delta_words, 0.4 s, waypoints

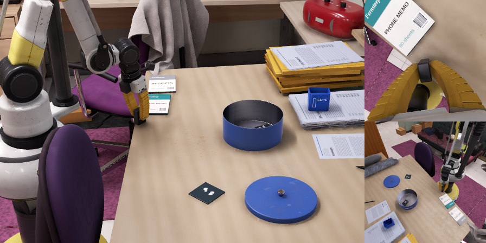R -181 978 1790, 9 98 15, 75 3 -66, 20. Camera 1007, -2 49 87, 100 3 0

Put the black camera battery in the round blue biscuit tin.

R right 1 up 17 away 1 tipaway 0 close 17
